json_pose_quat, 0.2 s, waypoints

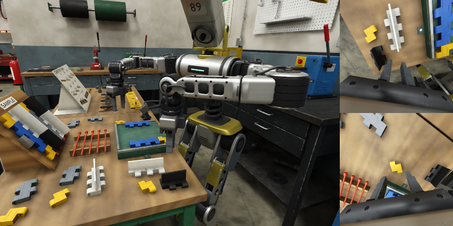R 331 -340 96, 0 0 -100, -95 -31 0, 51. L 399 143 96, 0 0 -100, -81 -59 0, 24. Base. Camera 773 540 412, -64 -69 -34, -74 67 2
{"right": {"position": [0.331, -0.340, 0.096], "rotation": [0.002, -0.810, 0.587, -0.001], "gripper": 0.051}, "left": {"position": [0.399, 0.143, 0.096], "rotation": [0.001, 0.891, -0.454, -0.002], "gripper": 0.024}, "base": [0.000, 0.000, 0.000]}

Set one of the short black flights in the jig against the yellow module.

{"left": {"position": [0.411, 0.159, 0.095], "rotation": [0.001, 0.920, -0.391, -0.002]}}
